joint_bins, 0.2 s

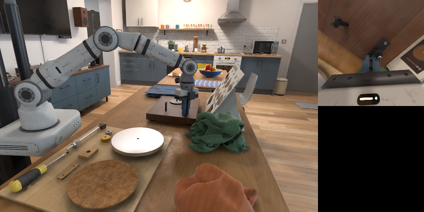R joints -8 51 63 0 67 -115, 740 99 62, 0 0 -100, 83 56 0, 8. Torso joints 405. Base. Camera 649 -790 401, -4 94 -33, 100 5 2

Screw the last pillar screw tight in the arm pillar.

128 128 129 129 127 131 14 128 128 128 128
